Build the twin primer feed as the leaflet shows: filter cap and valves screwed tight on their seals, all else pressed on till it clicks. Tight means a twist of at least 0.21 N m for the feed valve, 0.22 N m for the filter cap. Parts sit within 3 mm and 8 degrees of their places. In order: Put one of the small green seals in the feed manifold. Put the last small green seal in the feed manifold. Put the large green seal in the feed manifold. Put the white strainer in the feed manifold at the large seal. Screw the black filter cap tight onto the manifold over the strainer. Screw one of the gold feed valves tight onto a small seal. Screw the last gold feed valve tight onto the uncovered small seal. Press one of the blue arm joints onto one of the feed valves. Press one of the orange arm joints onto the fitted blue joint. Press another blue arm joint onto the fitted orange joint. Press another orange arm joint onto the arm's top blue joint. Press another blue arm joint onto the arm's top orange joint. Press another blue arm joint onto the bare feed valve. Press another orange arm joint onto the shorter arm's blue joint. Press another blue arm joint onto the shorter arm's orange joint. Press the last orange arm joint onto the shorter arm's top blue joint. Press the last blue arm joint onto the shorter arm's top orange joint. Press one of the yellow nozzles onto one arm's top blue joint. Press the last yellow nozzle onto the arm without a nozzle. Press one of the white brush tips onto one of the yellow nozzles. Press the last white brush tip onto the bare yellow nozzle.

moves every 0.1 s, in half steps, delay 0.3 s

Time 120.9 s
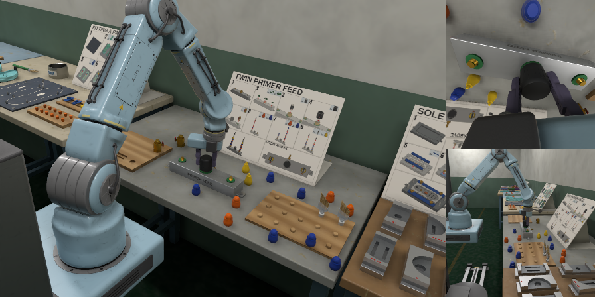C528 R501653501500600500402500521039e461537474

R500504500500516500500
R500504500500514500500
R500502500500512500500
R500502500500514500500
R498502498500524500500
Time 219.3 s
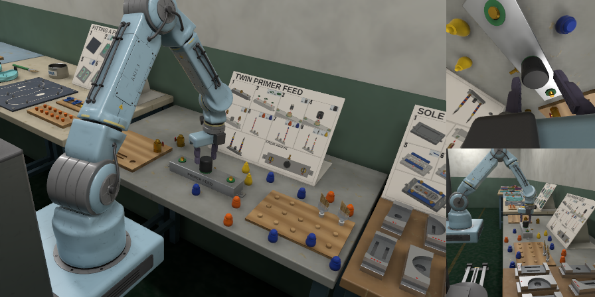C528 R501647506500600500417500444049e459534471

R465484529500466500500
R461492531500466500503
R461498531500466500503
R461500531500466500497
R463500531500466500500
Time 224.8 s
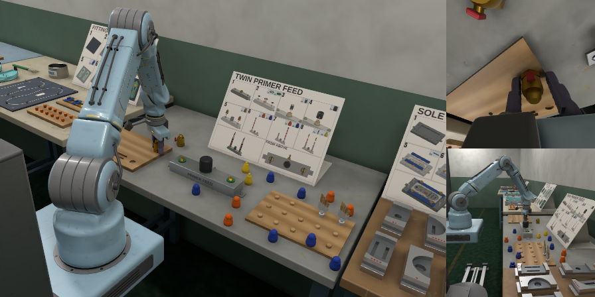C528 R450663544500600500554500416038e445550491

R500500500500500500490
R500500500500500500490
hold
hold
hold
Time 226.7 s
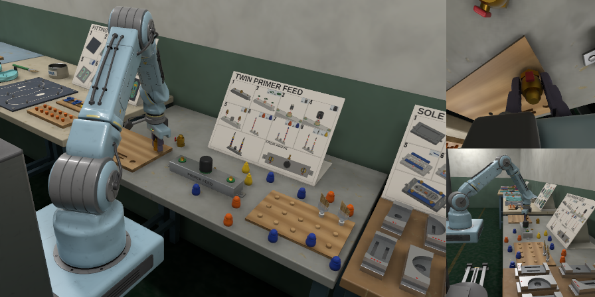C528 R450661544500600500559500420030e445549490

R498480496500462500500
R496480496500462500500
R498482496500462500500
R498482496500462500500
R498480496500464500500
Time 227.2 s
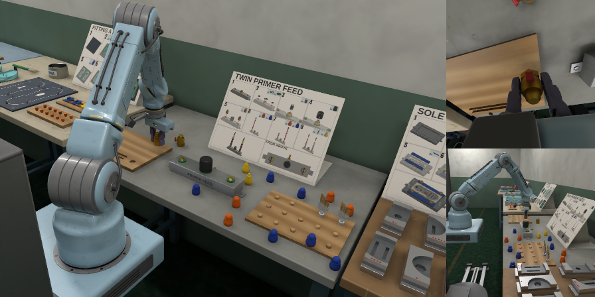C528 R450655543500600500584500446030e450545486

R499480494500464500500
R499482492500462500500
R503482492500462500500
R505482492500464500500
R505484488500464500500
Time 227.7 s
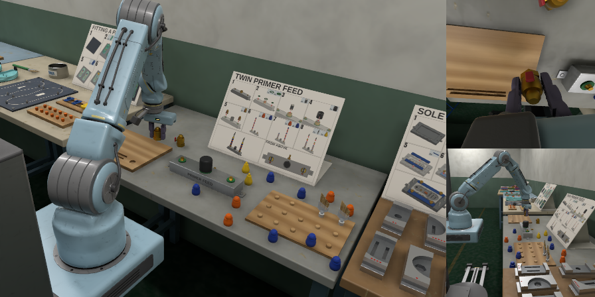C528 R449650541500600500597500476030e452543483

R507486487500462500500
R509488485500462500500
R511488485500462500500
R514490483500464500500
R514494481500464500500
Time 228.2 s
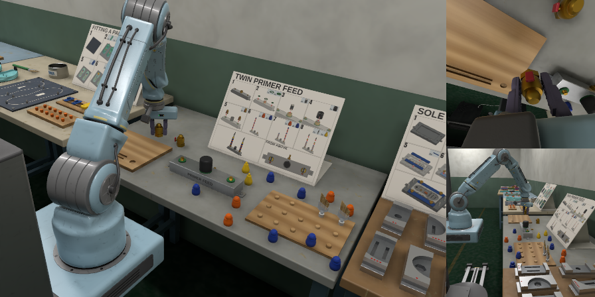C528 R451646538500600500599500515030e457540478

R514498481500462500500
R514498483500462500500
R516498483500464500500
R516500483500464500500
R516500483500464500500
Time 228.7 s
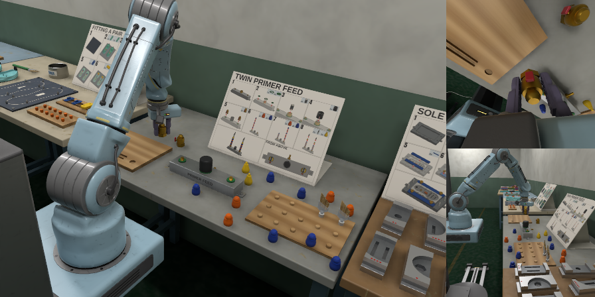C528 R454645534500600500589500546030e462538475

R516500483500462500500
R518500483500462500500
R518500483500464500500
R518498483500464500500
R518498483500462500500
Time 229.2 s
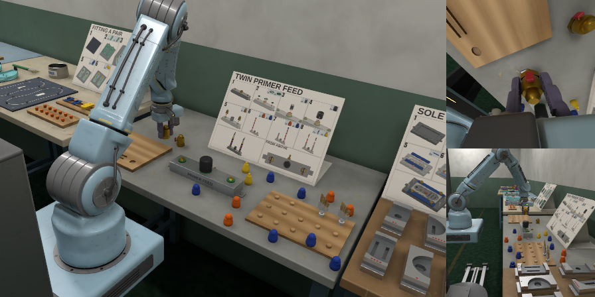C528 R459645529500600500565500576030e468537471

R518500483500462500500
R518500483500462500500
R515498485500464502500
R517500485500464500500
R519500486500462500500
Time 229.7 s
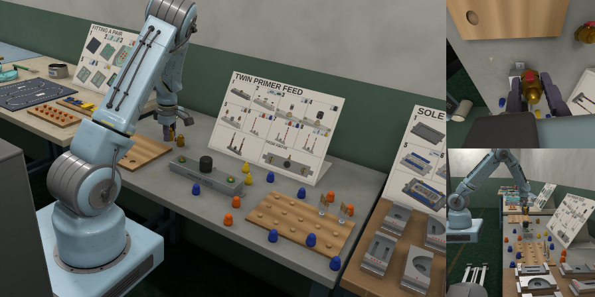C528 R464645525500600500537500593030e473537468

R517498487500462500500
R517498485500464500500
R517500485500464500500
R519500488500462500500
R519500488500462500500
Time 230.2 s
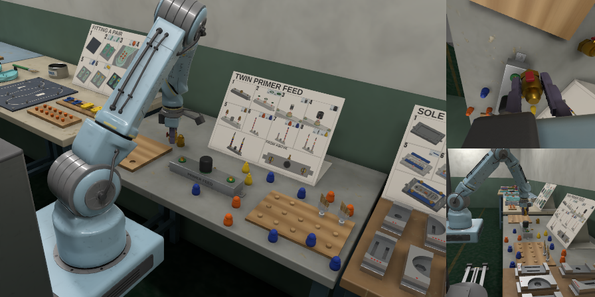C528 R468644521500600500502500600030e478537464

R517500487500462500500
R517500487500464502500
R519502488500464502500
R517502487500462500500
R517502489500462500500
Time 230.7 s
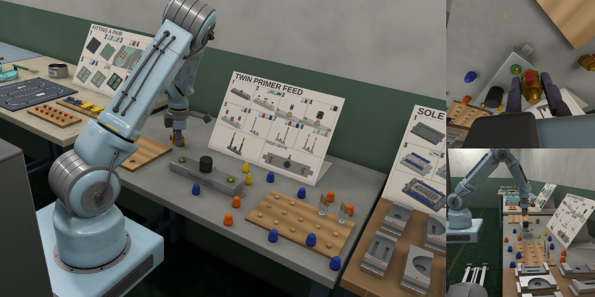C528 R474645517500600500464500593030e484537459

R517504489500462500500
R515506491500462500500
R513508491500464500500e523512490
R510512495500464500500
R508516499500466500500
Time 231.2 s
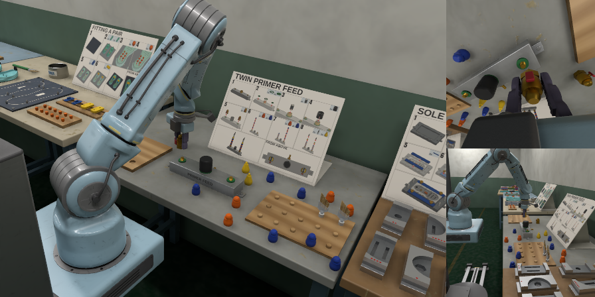C528 R478646515500600499436500577030e489539456

R504518502502476500500
R502518502502488500500
R500514500500496500500
R498510500
hold
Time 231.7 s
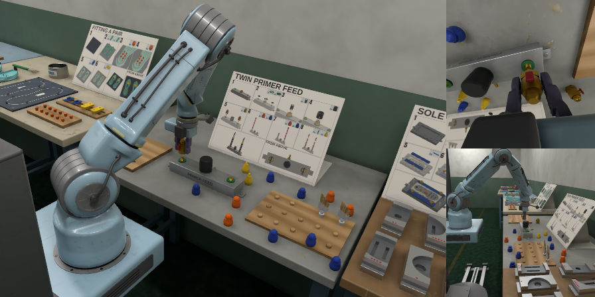C528 R480650514500600500417500556030e494542456

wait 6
R500500500
R500504500
R500506498
R500508498
R500506500
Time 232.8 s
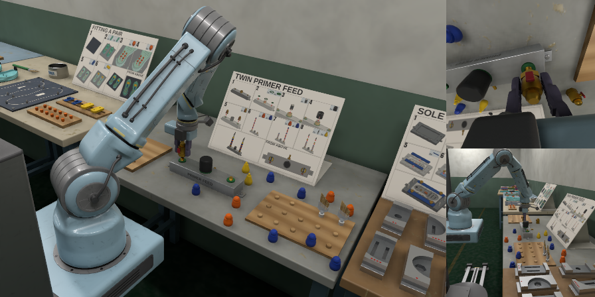C528 R480651514500600500417500555030e494544457

R498506502
R498504500
R500504500
hold
R500504500
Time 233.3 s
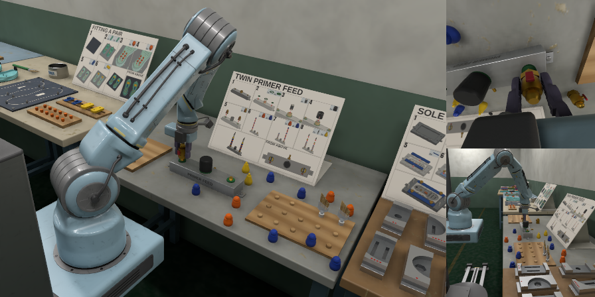C528 R480653514500600500417500555030e495545458

hold
R500504500
R500500500
hold
hold
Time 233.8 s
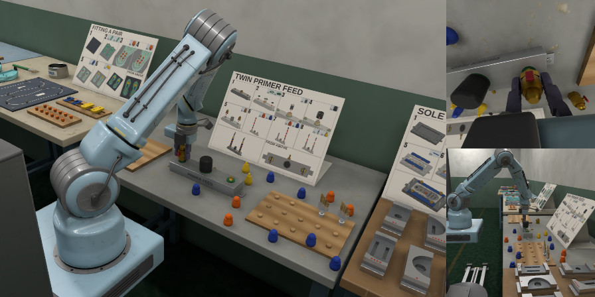C528 R480655514500600500417500555030e495545459

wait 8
R500500500500502500500
R500500498500516500500
R498500496500530500500
R496502496500536500500
R496502496500538500500
R496502498500538500500
R496502498500538500500
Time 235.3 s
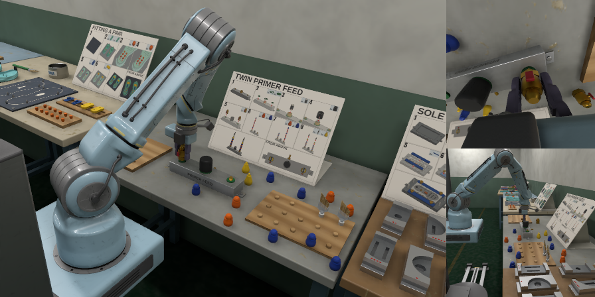C528 R480655513500600500423500564030e494544459

R496502498500536500500
R496502498500538500500
R496502498500538500500
R496502500500538500500
R496500500500538500500
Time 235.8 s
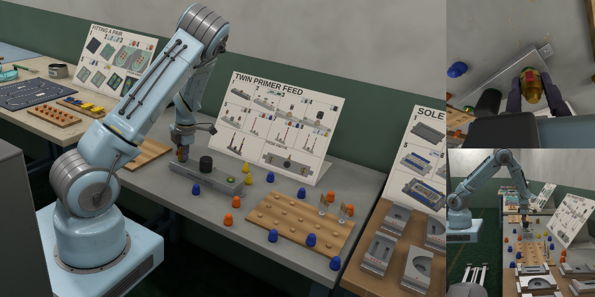C528 R478655512500600500454500589030e490542460

R496500500500538500500
R496502500500536500500
R496502502500538500500
R496502502500538500500
R496500502500538500500
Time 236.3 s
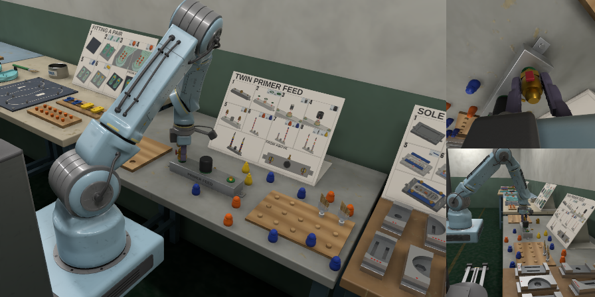C528 R477655512500600500484500599030e486540461

R496500502500536500500
R496502502500538500500
R496502504500538500500
R496502504500538500500
R496500504500538500500
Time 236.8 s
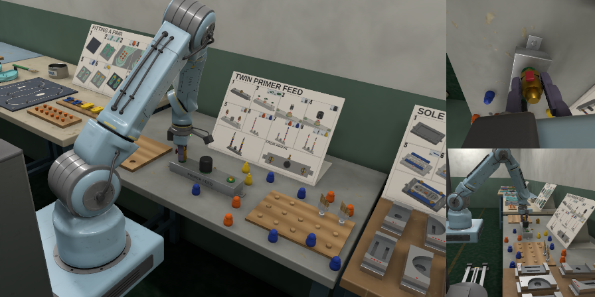C528 R476655512500600500520500598030e482539463

R498500504500536500500
R498502504500536500500
R497502506500538500500
R497502506500538500500
R497500506500536500500
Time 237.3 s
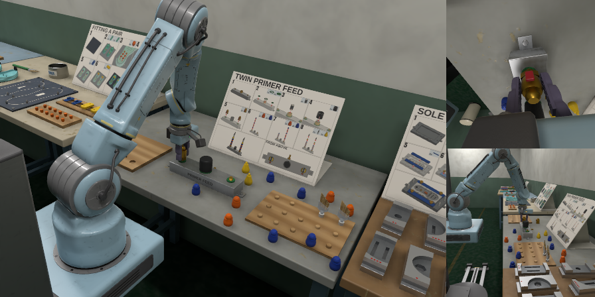C528 R475655512500600500556500583030e478537465

R497500506500536500500
R499502506500538500500
R499502506500538500500
R499500506498538500500
R499502506500538500500
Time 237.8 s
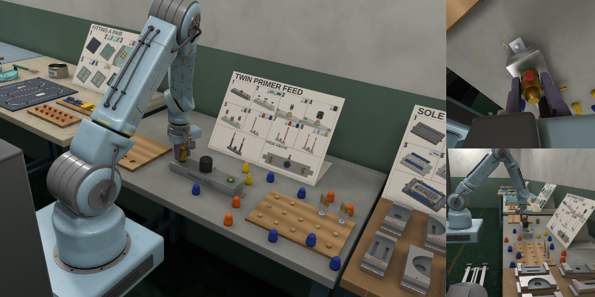C528 R474655513500600500579500561030e474537466

R499502506500538500500
R501502506500536500500
R501502506500536500500
R501502506500536500500
R501500506500538500500
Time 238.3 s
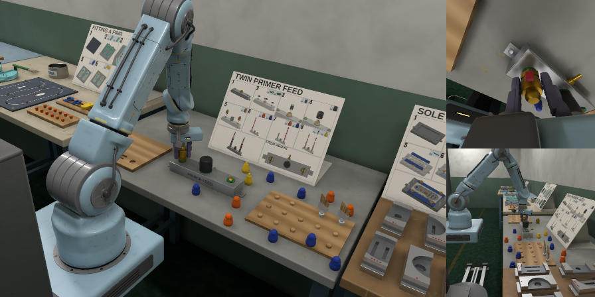C528 R473655514500600500596500529030e470536468

R503500506500538500500
R503502506500536500500
R503502506500536500500
R503502506500538500500
R503500506500538500500
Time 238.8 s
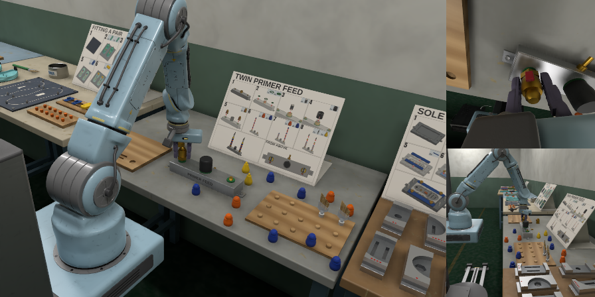C528 R473655516500600500600500490030e466536471

R505502507500536500500
R505502507500538500500
R506502505500534500500
R504500504500520500500
R504500502500508500500
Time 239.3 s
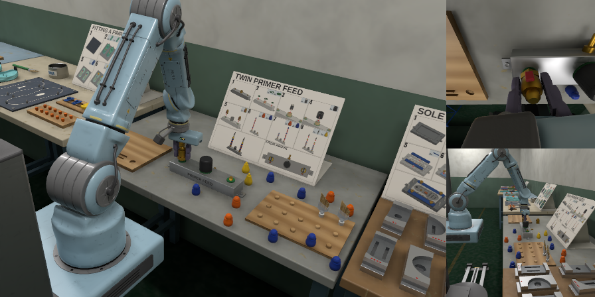C528 R473655517500600500592500460030e463536472

hold
hold
R504502502500506500500
R506502503500522500500
R506502505500534500500
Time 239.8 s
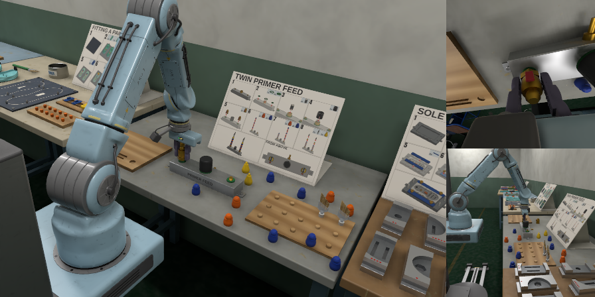C528 R473655518499600500583500444030e462536473

R508502505500536500500
R508502505500536500500
R508502505500538498500
R508502503500538498500
R508502503500536500500
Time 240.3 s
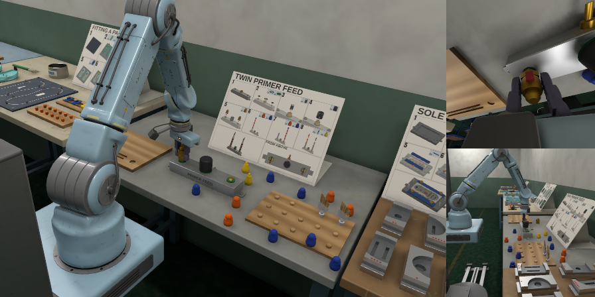C528 R474655518499600500569500428030e460537474

R508502503500536500500
R508502503500536498500
R508502501500536498500
R508502501500538500500
R508502501500538500500
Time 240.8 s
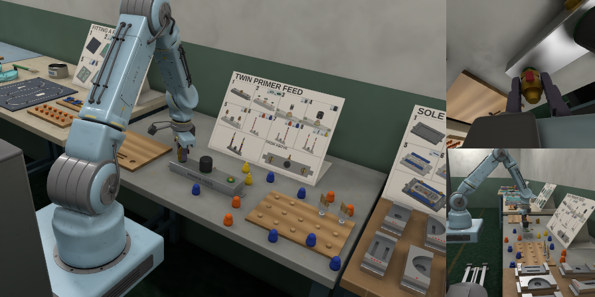C528 R475655519499600500539500408030e457537476

R508502501500536500500
R508502501500536500500
R508502499500538500500
R508502499500538498500
R508500499500536498500
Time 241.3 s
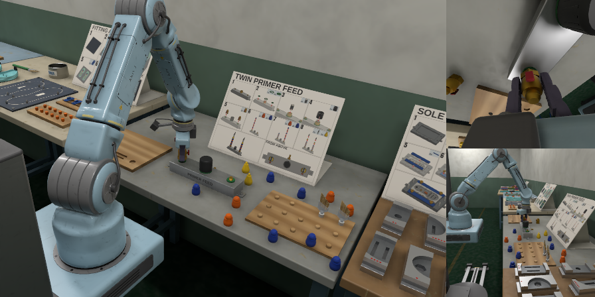C528 R476655519499600500505500400030e454538477

R508502499500536500500
R508502499500538500500
R508502497500538500500
R506502497498536500500
R506502497498536500500
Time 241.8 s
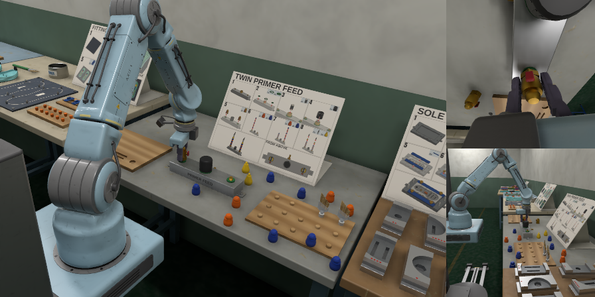C528 R478655519499600500466500406030e450538479

R506502497500538500500
R506502497500538500500
R506502497498536498500
R507502495498536498500
R505502494500536500500
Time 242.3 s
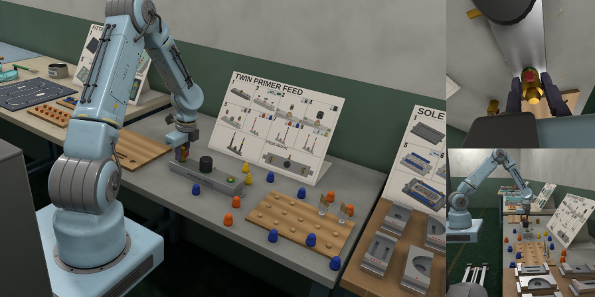C528 R479655519499600500438500422030e448539480

R505502494500538500500
R505502494500538500500
R505502494500538500500
R505502494500538500500
R503502494498536500500
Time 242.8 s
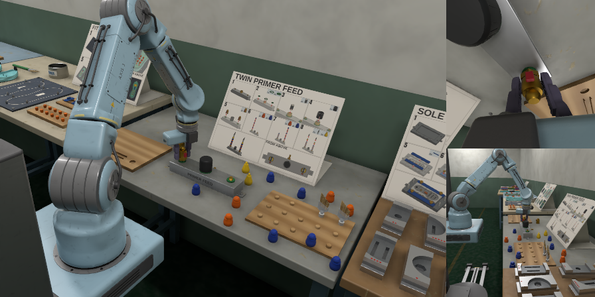C528 R480655518500600500413500451030e443540482

R503502494498536500500
R503502494500538500500
R503502494500538500500
R501502494498536500500
R501502494498538500500
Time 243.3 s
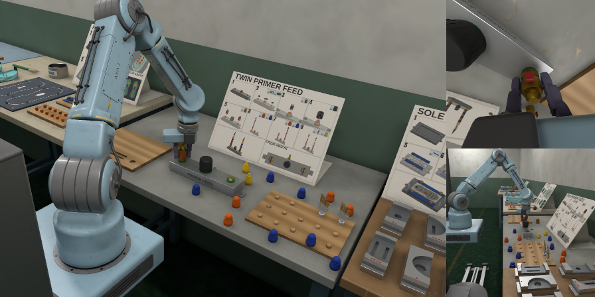C528 R480655517500600500402500480030e440541483

R501502494500538500500
R501502494500538500500
R501502494500538500500
R498502496500536500500
R498500496500536500500
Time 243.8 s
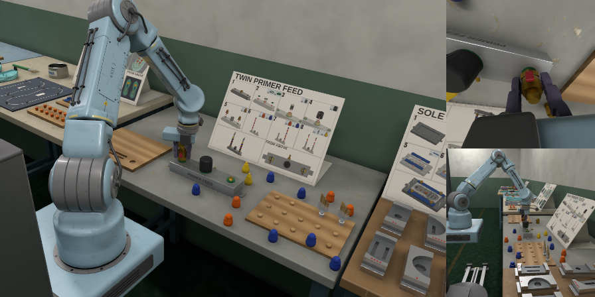C528 R480655515499600500401499516030e436542485

R498502496500538500500
R498500496498530500500
hold
hold
R500500500500500498500
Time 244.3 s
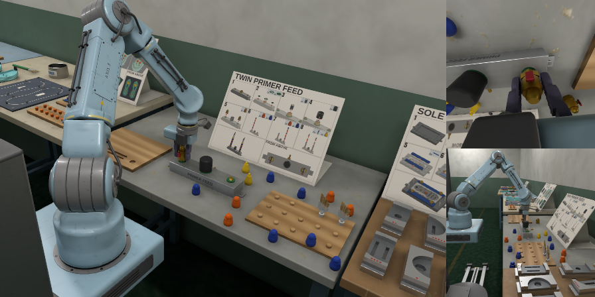C528 R480655514499600500413499550030e432544486

hold
hold
R500502500500500500500
hold
hold
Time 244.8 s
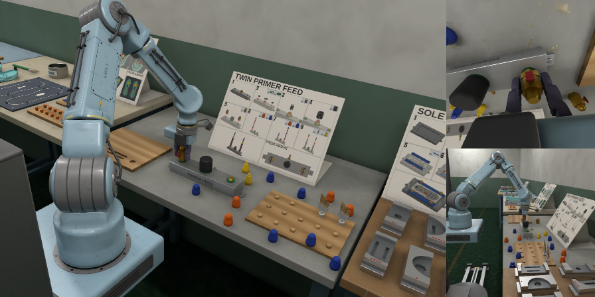C528 R480655514500600500416500555030e431545487

hold
hold
R500502500500500500526
hold
hold
R500500500
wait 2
R504500498500496500500
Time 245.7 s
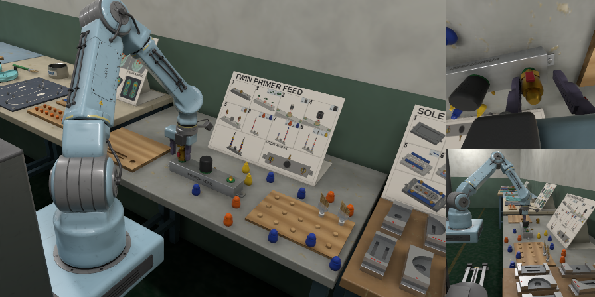C528 R480655514500600500416500555055e431545487

R510500497500490500500
R514500497500480498500
R514500499500470498500
R512500503500464500500
R509500507500462500500
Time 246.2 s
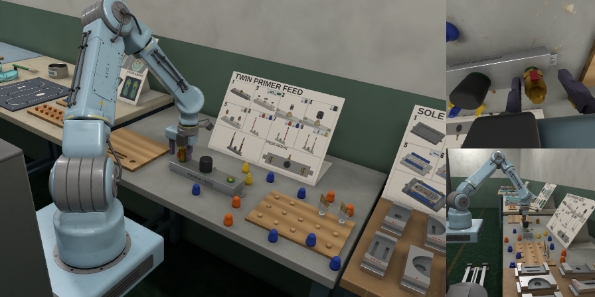C528 R481655513500600500414500550056e432545487

R503500508500462500500
R501500508500462500500
R501500508500462500500
R501500510500462500500
R501500510500462500500
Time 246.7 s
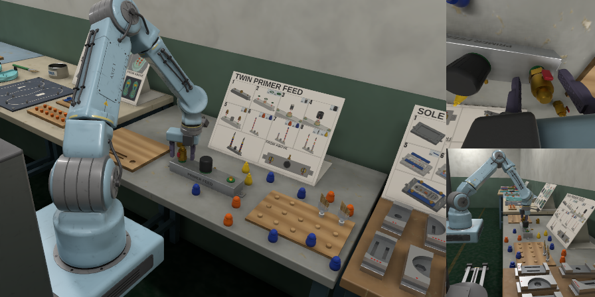C528 R484655515501600500401501515056e438543485

R499500510500462500500
R497500510498462500500
R497500508498462500500
R497502510500462502500
R497500510500462500500
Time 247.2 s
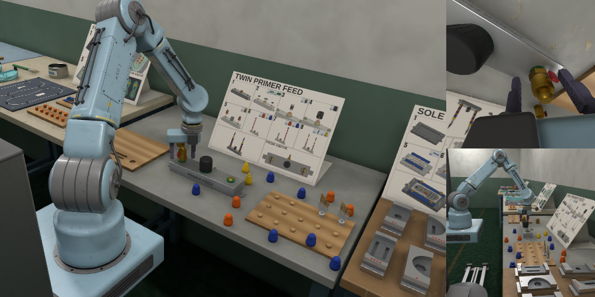C528 R484655517501600500402501482056e441542484

R497500510500462500500
R495500508500462500500
R497500508500462500500
R493500507500462500500
R493500507500462500500
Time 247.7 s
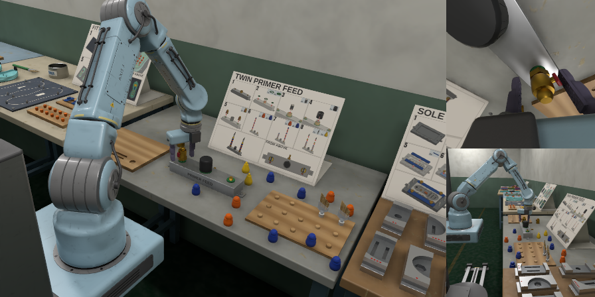C528 R483655520500600500415500447056e444542484

R493500505500462500500
R493500505500462500500
R491500505500462500500
R491500505500462500500
R491500505500462500500
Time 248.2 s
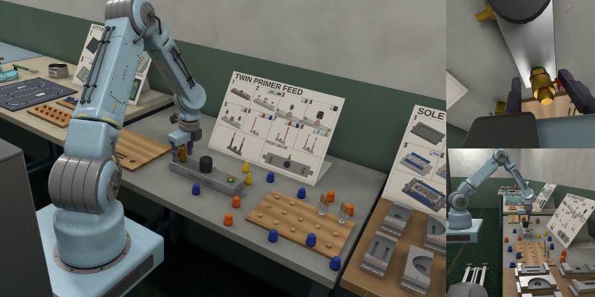C528 R481655521501600500442500418056e448541482

R491500505500462500500
R490500503500460500500
R492500501500462500500
R490500501500462500500
R490500501500462500500
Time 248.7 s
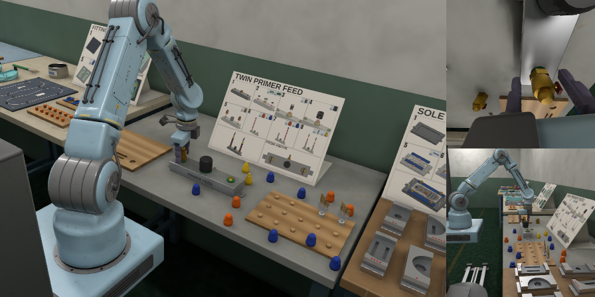C528 R479655523501600500472500404056e449540481

R492500499500462500500
R492500499500462502500
R490500499498462500500
R490500497498462500500
R488500497500462500500
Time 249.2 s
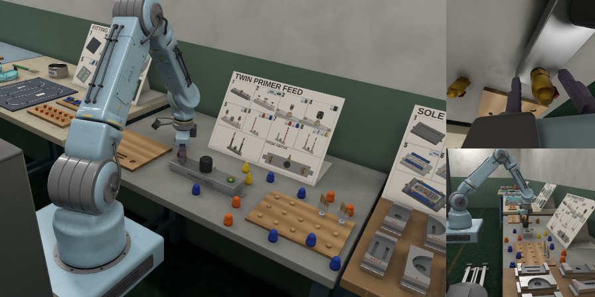C528 R476655523500600500512500401056e453539479

R492500495500464500500
R492500497500462500500
R492500497500462500500
R492498495500462500500
R493498493500462500500
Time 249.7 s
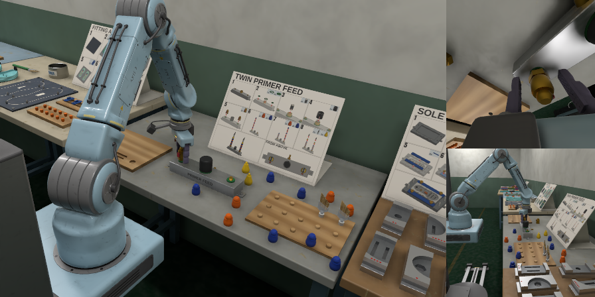C528 R474655522500600500543500410056e454538478

R493500493500462500500
R493502493500462500500
R495500493500462500500
R495500491500462500500
R495500491500462500500
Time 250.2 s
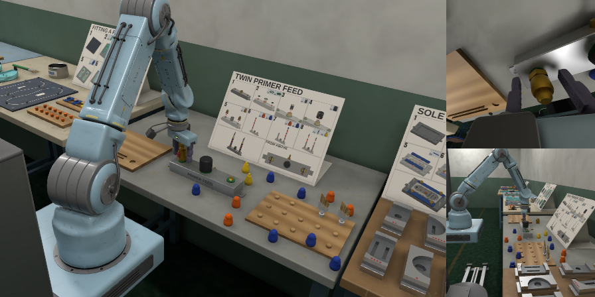C528 R471655520500600500575500434056e457537476

R495500491500462500500
R495500491500462500500
R497500490500462500500
R499500492500462500500
R499500492500462500500
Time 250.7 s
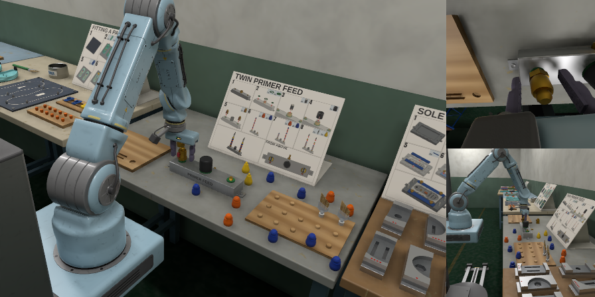C528 R470655518500600500593500462056e460537474

R499500490500462500500
R499500490500462500500
R501500490500462500500
R501500490500462500500
R501500490500462500500
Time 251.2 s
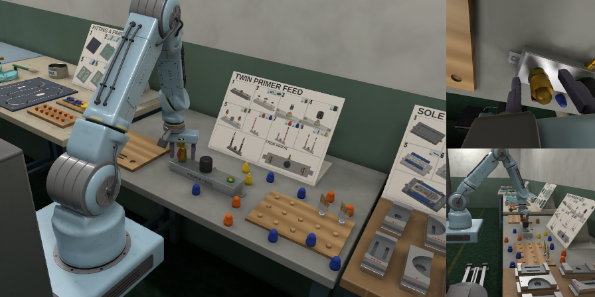C528 R470655516500600500600500501056e464536471

R501500492500462500500
R503500492500462500500
R505500492498462500500
R505500490498462500500
R505500492500462500500
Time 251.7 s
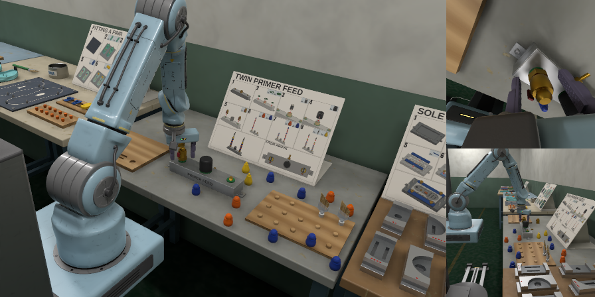C528 R470655513500600500594500534056e467535470

R505500492500462500500
R505500492500462502500
R507500493500462502500
R509500495500462500500
R507500495500462500500
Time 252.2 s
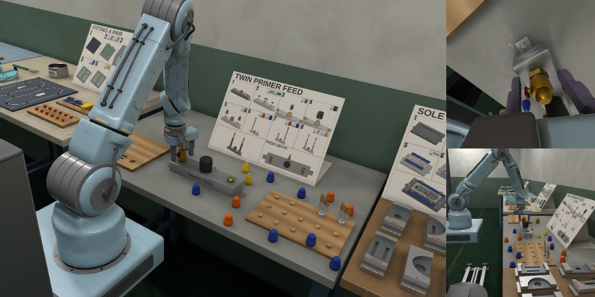C528 R471655511500600500574500568056e472536467

R507500495500462500500
R509500495500462500500
R509500495500462500500
R508500497500462500500
R510500497500462500500
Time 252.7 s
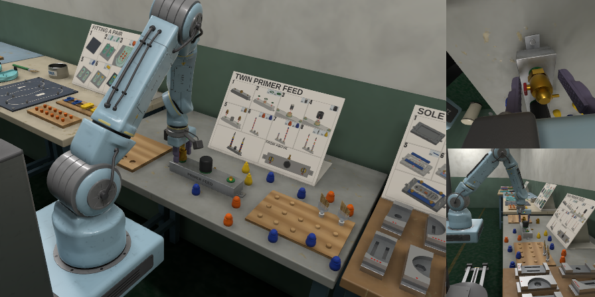C528 R473655510500600500547500588056e476536465

R510500499500462500500
R510500497500462500500
R508500499500462500500
R510500501500462500500
R510500503500462500500
